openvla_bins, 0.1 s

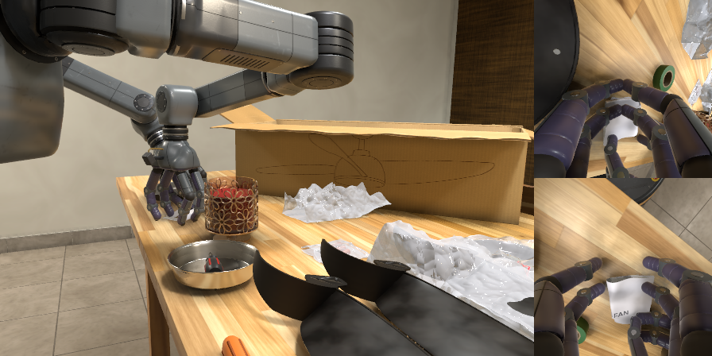R -219 87 1055, -3 99 15, -84 -10 53, 58, tips 22 -39 176, 22 39 176, -22 39 176, -22 -39 176. L -186 60 1157, 53 84 -12, 68 -51 -53, 0, tips 22 6 176, 22 -7 176, -22 -8 175, -22 5 175. Camera 296, 0 -98 -18

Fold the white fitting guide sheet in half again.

129 128 127 128 128 128 55 128 133 127 128 122 126 128 122 126 128 134 126 128 128 128 128 128 128 0 128 128 128 128 128 128 128 128 128 128 128 128
